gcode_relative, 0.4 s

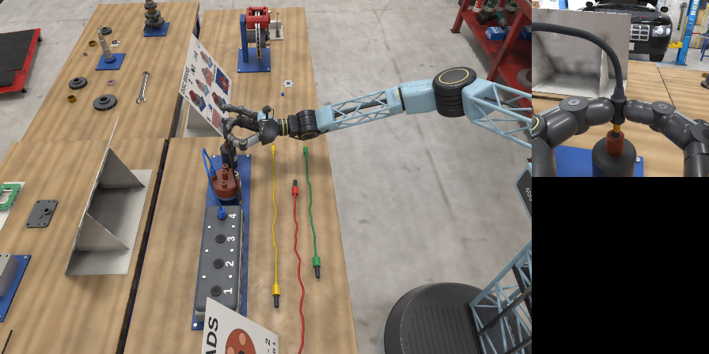R 937 -440 1016, 98 17 1, 17 -98 1, 8, tips 0 -18 159, 30 95 176, 0 13 161, -30 94 177. Camera 721 516 1928, 6 -64 -77, -100 -6 -3

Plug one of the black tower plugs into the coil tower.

G91 G1 X0.3 Y0.3 Z-1.1 A0.0 B0.0 C0.0 S0.0
